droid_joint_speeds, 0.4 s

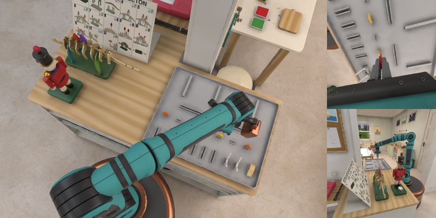R joints 34 -3 113 0 70 56, 511 -310 130, 0 -1 -100, 100 0 0, 5. Base. Camera 135 -189 1146, 32 13 -94, 39 -92 1

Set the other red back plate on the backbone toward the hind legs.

[-0.36, -0.13, 0.04, 0.00, 0.09, 0.36, 1.00, 0.000, 0.000, 0.000]
